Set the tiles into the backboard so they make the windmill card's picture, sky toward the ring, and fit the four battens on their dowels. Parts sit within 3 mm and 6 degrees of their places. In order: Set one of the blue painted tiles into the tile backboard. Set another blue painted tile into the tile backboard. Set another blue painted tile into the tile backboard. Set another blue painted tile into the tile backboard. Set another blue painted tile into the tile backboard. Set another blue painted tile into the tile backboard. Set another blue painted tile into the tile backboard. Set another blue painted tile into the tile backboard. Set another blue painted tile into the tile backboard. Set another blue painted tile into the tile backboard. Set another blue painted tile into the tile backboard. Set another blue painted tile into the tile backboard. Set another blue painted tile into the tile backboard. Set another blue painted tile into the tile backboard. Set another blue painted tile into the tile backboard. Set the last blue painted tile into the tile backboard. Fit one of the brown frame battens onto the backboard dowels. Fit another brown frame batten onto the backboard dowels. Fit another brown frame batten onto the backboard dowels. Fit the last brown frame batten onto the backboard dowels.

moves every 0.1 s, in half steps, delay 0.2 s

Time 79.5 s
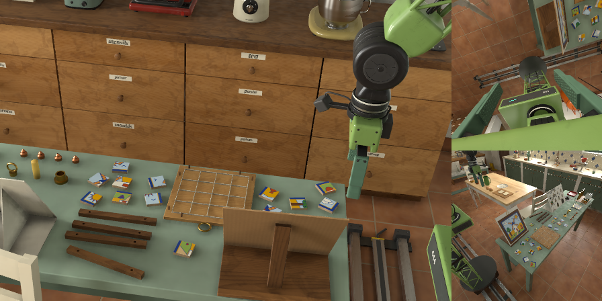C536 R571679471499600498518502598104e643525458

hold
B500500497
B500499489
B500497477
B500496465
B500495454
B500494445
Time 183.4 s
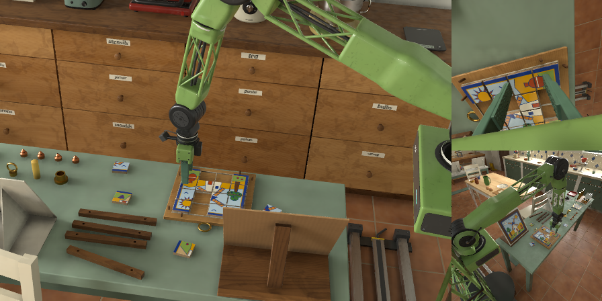C536 R482811631499600498513502599059e518638616

R383504542
R386506541
R386504541
R387508540
R399510536
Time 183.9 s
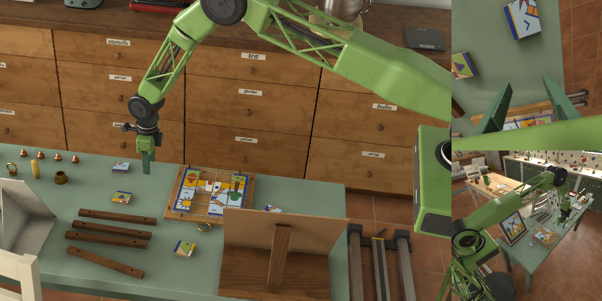C536 R451811642499600497513503599059e513654617

R417512531
R443508520
R472506510
R491504503
R497504501
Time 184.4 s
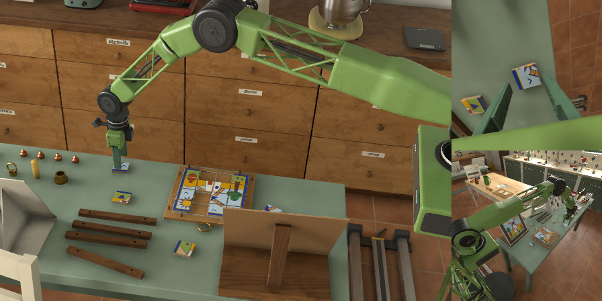C536 R432813649499600498513503599059e509670617

hold
hold
hold
R503510499500494500500
R506520499500490500500
R506526499500492500500
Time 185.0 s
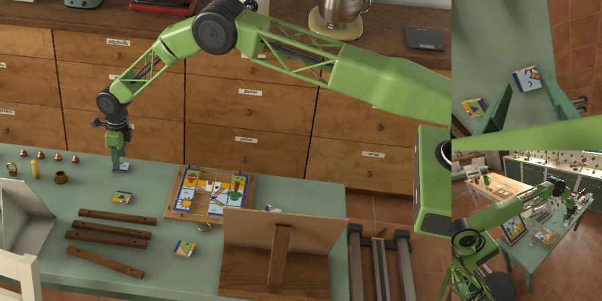C536 R431814649499600498513502599059e509671617

R506526499500496500500
R503518499500498500500
R500510500
R500502500
hold
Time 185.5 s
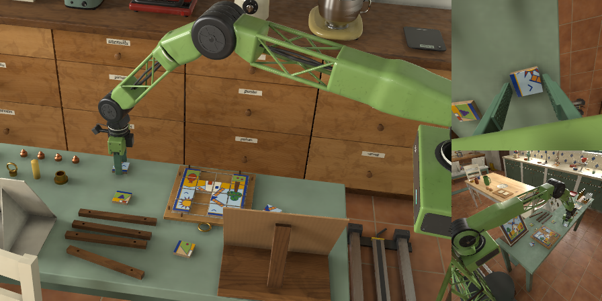C536 R432820649499600498507502600059e509675617

R500500500500500500486
hold
hold
hold
R500498500
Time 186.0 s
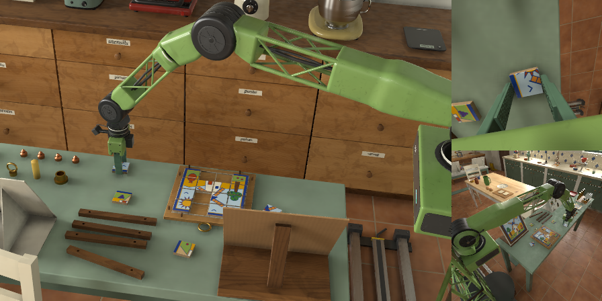C536 R433820649499600498507502600049e509675617

R500488500500500500494
R500478500
R498466499
R498460499
R498466499
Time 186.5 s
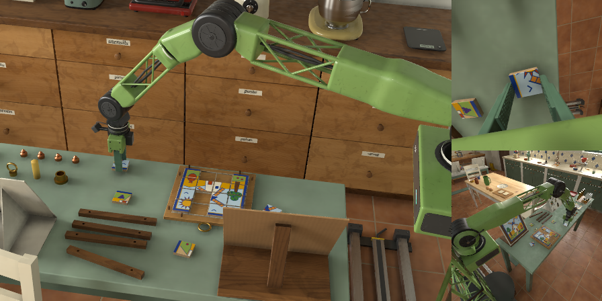C536 R433816649499600498507502600049e509671617

R500478500
R500492500
hold
hold
hold
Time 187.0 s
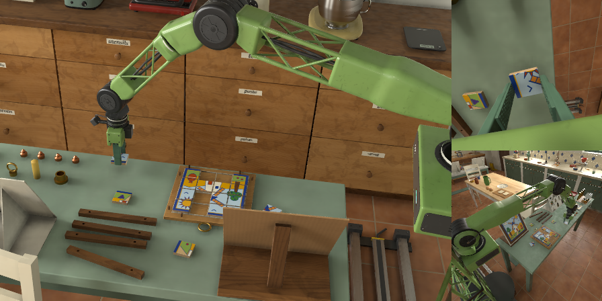C536 R432810648499600498507502600049e510667617

R508500496
R517500489
R536498471
R554498455
R575498442500502500500
R587500435
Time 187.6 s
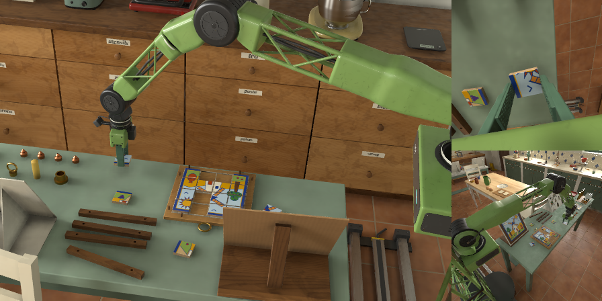C536 R438810644499600498507502600049e511659615

R592500431
R593498430499502497500
R593498430499504497500
R593500430
R591498429498502499500
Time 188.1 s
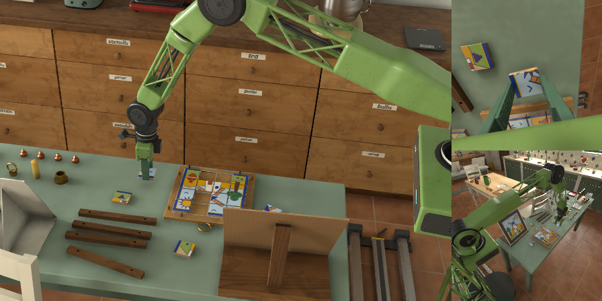C536 R461810627499600498509502600049e513643607

R589500427
R590502430500502500500
R588506434
R579508440499502497500
R568510449499502497500
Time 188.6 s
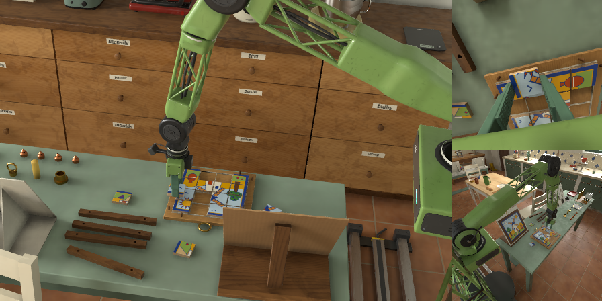C536 R486811608498600498511502599049e513634599

R545508465
R525504481
R510502492
hold
R500502500
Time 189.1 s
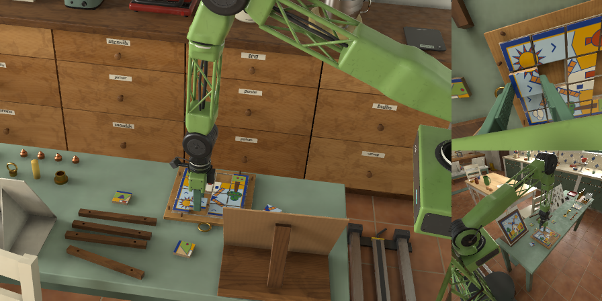C536 R499812598499600498512502599049e512633594

hold
hold
hold
R499506502
R500512500
R500518500
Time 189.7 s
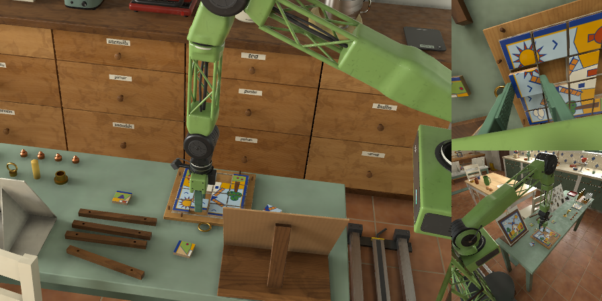C536 R499813597499600498512502599049e512634594

R500518500
R500514500
R500508500500500500515
R501502498500500500510
hold
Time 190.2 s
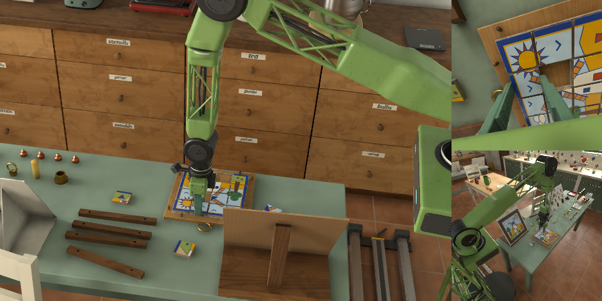C536 R499817598499600498512502599049e511637595

R500500500
hold
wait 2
R502492501
R500484500
R499476494500494500500
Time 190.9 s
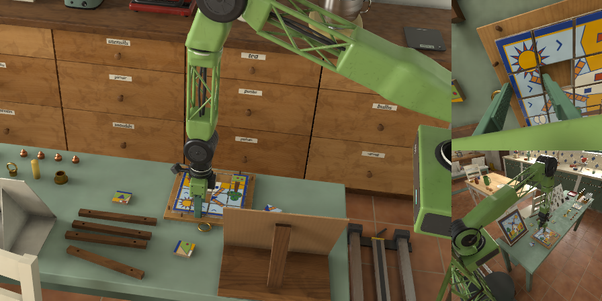C536 R499817597499600498512502599059e511637595

R497474483500484500500
R490478462500462500500
R483484438500438500500
R480494419500420500500
R478498411500412500500
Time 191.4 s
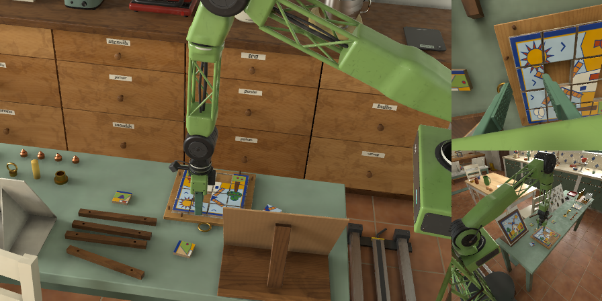C536 R498811592499600498492502600059e511632587

R477502408500410500500
R476504407498408499500
R480508412498412499500
R483514421498422499500
R489514445497444501500
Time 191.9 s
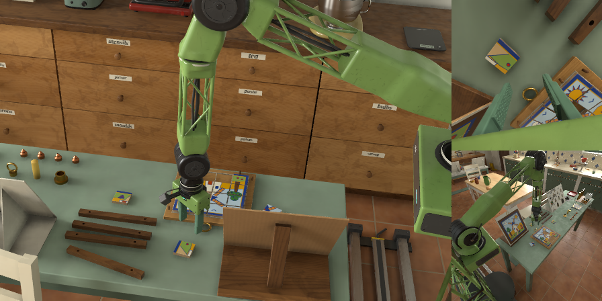C536 R492811568501600499421502561059e507632564

R492510468497468501500
R496504488497486501500
hold
R498502499
hold
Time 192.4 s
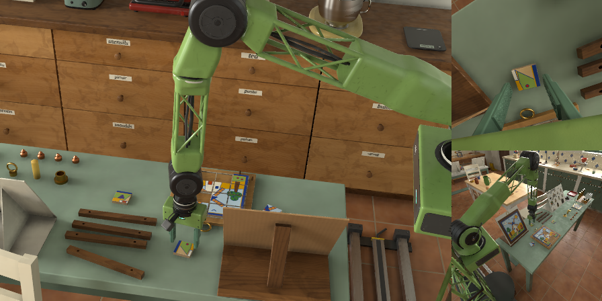C536 R490814558502600499404502528059e506635557

hold
hold
R503510499
R503520499
R500526500
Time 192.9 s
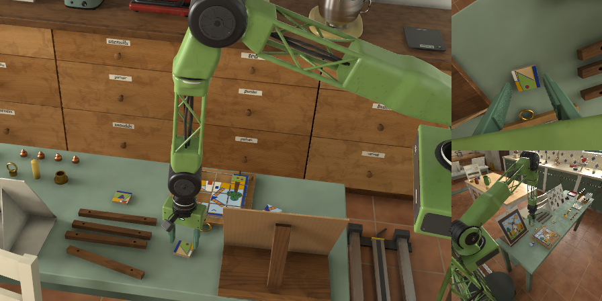C536 R490814557502600499404502528059e506636557

R500524500
R500516500
R500506500
R500502500
hold
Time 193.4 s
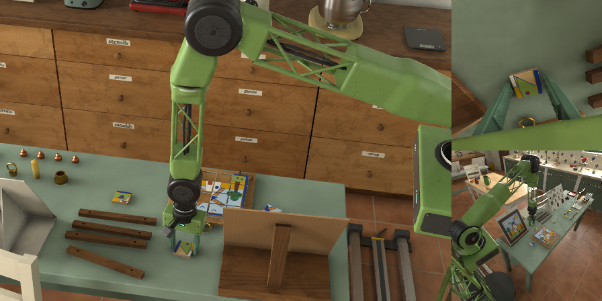C536 R490819557502600498404502528059e504640557

hold
R500498500500500500486
hold
R500500500
hold
